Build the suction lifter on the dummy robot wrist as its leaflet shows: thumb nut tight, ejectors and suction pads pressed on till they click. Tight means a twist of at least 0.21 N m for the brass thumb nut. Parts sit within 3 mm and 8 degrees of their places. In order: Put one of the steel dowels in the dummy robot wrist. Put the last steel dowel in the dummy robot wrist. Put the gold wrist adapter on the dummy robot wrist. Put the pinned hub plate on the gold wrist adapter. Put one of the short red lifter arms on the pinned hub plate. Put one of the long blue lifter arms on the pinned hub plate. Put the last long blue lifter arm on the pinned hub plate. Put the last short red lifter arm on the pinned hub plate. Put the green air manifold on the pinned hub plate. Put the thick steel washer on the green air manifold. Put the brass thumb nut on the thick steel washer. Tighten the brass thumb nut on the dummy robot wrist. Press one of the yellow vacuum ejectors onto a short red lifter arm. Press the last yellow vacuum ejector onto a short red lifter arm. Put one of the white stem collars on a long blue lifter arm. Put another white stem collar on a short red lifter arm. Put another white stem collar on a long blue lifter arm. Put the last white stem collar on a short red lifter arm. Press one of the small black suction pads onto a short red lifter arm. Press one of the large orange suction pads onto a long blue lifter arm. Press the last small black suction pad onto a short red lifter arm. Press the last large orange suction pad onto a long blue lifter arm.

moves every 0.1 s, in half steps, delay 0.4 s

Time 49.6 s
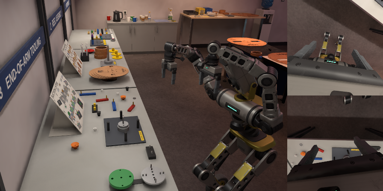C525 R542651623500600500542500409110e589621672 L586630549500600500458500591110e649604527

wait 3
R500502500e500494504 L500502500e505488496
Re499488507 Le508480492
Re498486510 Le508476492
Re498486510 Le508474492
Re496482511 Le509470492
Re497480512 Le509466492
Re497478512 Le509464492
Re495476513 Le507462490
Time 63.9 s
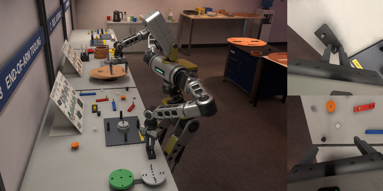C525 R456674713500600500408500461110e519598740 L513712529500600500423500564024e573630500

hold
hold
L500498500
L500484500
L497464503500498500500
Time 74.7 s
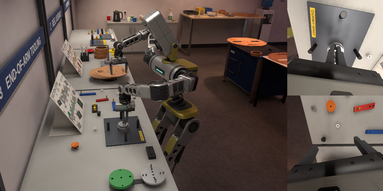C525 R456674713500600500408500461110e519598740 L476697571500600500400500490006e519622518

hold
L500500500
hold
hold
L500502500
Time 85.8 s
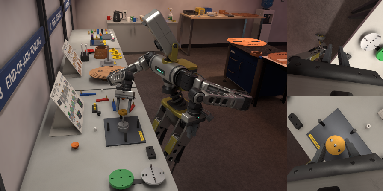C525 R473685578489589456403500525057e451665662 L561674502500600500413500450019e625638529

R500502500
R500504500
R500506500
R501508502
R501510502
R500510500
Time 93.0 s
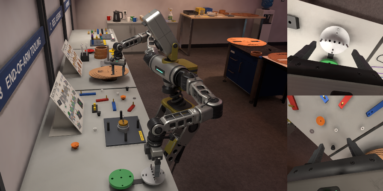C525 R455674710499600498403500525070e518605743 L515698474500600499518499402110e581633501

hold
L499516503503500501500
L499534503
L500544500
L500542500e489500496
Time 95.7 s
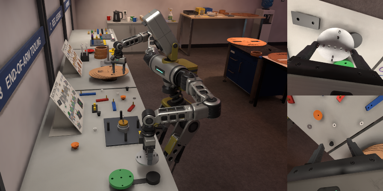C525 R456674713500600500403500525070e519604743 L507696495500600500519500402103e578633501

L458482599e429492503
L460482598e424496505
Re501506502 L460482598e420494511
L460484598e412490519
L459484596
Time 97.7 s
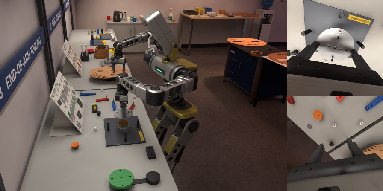C525 R456674713500600500403500525070e519605743 L473685579500600500519500402103e515629520

L497502499
L497504499
L500506500
L500508500
L500510500
L500510500
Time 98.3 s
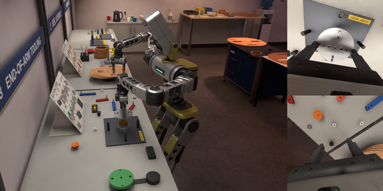C525 R456674713500600500403500525070e519605743 L473686579500600500518500402103e515629520

L500508500
L500508500
L500508500
L500510500
L500510500
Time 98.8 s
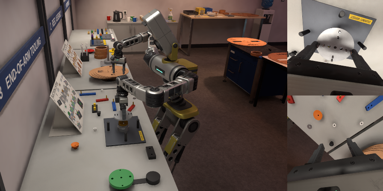C525 R456674713500600500403500525070e519605743 L473689579500600500518500402103e515631520

L500508500
L500514500
L500518500
L500500500
hold
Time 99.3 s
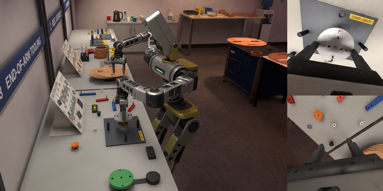C525 R456674713500600500403500525070e519605743 L473691579499600500518501402103e515632520

hold
hold
hold
hold
L501498502
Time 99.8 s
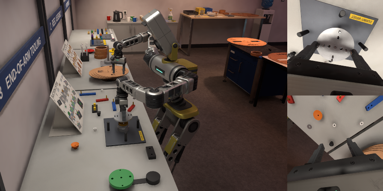C525 R456674713500600500403500525070e519605743 L473691579500600500518500402103e515632520

L501500502499500503500
L501504502
L500508500
L500510500
L500510500
L500508500
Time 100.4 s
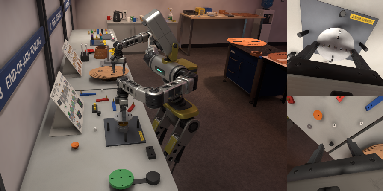C525 R456674713500600500403500525070e519605743 L473691579499600500518500402103e515632520

L500508500
L501510502
L501510502
L500510500
L500510500
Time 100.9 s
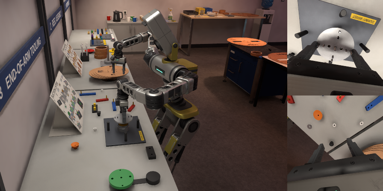C525 R456674713500600500403500525070e519605743 L473694579499600500518500402103e515633520

L500508500
L500508500
L500510500
L500510500
L500508500
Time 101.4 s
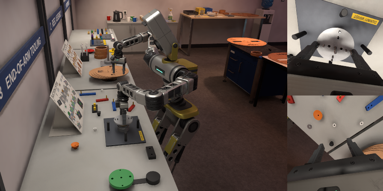C525 R456674713500600500403500525070e519605743 L473697579499600500518500402103e515635520

hold
hold
R500500500500500500472 L500502500500500500510
hold
hold
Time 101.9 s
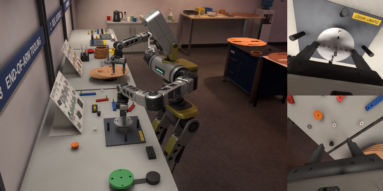C525 R456674713500600500403500525070e519605743 L473700579499600500519500402103e515636520

hold
R496504495500504500500 L500490500
R487512486500512500500 L500472500
R472524471500522500500 L511456491
R457538456500536500500 L537448469
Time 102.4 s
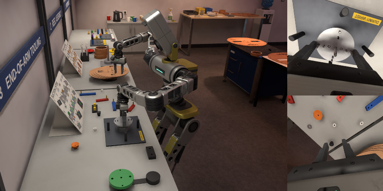C525 R456674713500600500403500525042e519605743 L473700579499600500518500402110e515636521

R447548444500546500500 L558452448
R444552437500550500500 L575466437
R441554436500552500500 L581476432
R440554437501552502500 L584484428
R441554436501552502500 L586486427
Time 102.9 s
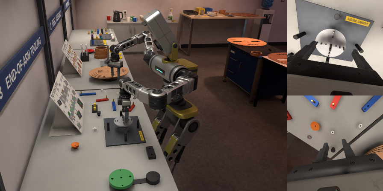C525 R448680705500600500411500545042e509607744 L478690574498600500519500402110e519632517

R442552438501550502500 L586486427e628488468
R447550444500546500500 L586486427
R457544456500538500500 L584486428
R470536467501526502500 L586486427
R482526479501516502500 L586486427498500496500
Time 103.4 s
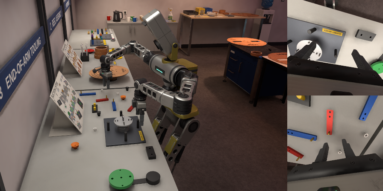C525 R432695688501600500442500581042e483627740 L500684555498600500519500402110e546630503

R492516491 L586486427
R497508497 L584486428
R500502500 L586488427
L586488427
L584486428501500497500e588518566
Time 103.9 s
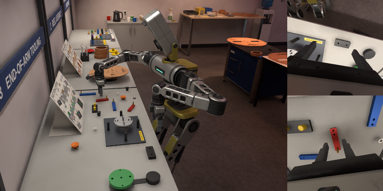C525 R423705678501600500466500594042e471644732 L523680535499600500519500402110e584630502

R500500500500502500500 L582486429e569520562
L578488433e555506557
R500500500500500500500 L568490442e542490547
L552490455e527488532
L535494470e515490520
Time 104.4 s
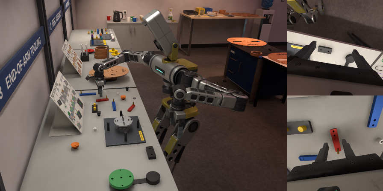C525 R423705678500600500466500594042e471644731 L546676515499600500518501402110e615633518

L519496483e506490508
L508498492e502494504
hold
hold
hold
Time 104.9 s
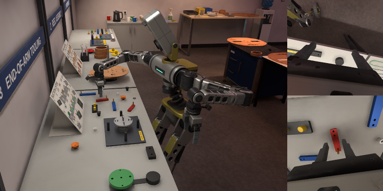C525 R423705678500600500466500594042e471644731 L560674503500600500518500402110e626633529

R500518500
R500536500
R499546503
R499546503
R500536500
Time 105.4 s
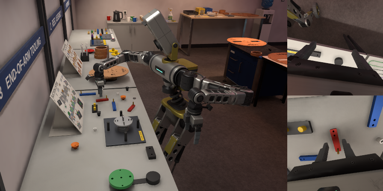C525 R423706678500600500466500594042e471644731 L561674502500600500519500402110e626632530

R499522498
hold
hold
hold
R501500502500500500460
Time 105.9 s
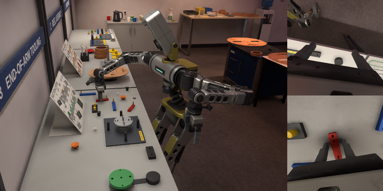C525 R423717678500600500466500594042e471648730 L561674502500600500519500402110e626632530

R500500500500500500460
R500500500500500500462
hold
hold
hold
R500492500
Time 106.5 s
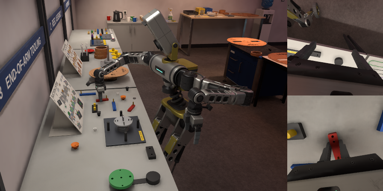C525 R423717679500600500466500594023e471648730 L561674502500600500519500402110e626632530

R501476497
R511456484
R526442465500502500500
R539444444
R549460428500504500500e480512478
R556472419e473522468
R557480416500504500500e468530457
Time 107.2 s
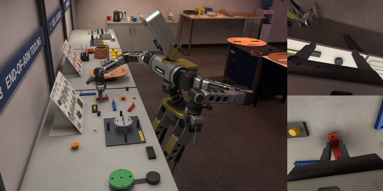C525 R424712677500600500466500594023e471646731 L561674503500600500519500402110e626632530

R559486415499504498500
R559488415499504498500
R557486416500504500500
R558486413500504500500e460526424
R558486413499504498500e456504419
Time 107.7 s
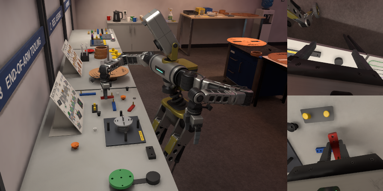C525 R437702658499600500469500595023e465650724 L561674502500600500519500402110e626632530

R559486415499504498500e455486417
R557486416500504500500e457474412
R557486416500504500500e463472405
R559484415499504498500e471470399
R559484415499504498500e481478397
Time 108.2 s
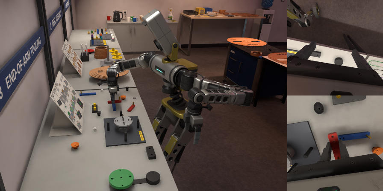C525 R453698634500600500473500596023e454658705 L561674503500600500519500402110e626632530

R557486416500504500500e489474396
R557486416500504500500e500480395
R559486415497504499500e512490397
R558490418497504499500e518492402
R551494427500504500500e519474413
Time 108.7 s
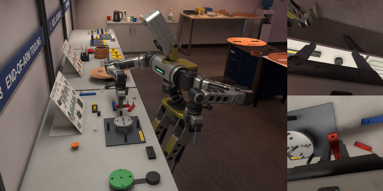C525 R468694611500600501476499597023e445651678 L561674502500600500519500402110e626632530

R543500438500504500500e520476430 L500500500
R530508454
R517514475
R509516490
R503512497
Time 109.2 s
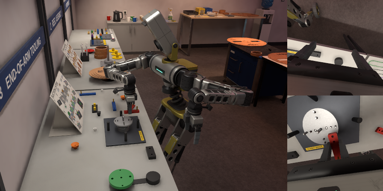C525 R483691588500600501480499598023e448646650 L561674502500600500519500402110e626632530

hold
R500502500
hold
hold
hold
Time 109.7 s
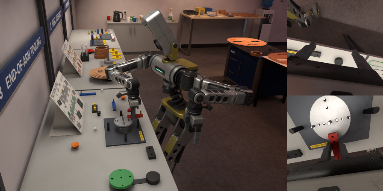C525 R488695582500600501481500598023e451646643 L561674503500600500518500402110e626632530

R500500500
R501502502
R503506501
R503510501
R500510500
R500510500
R500510500
R500510500
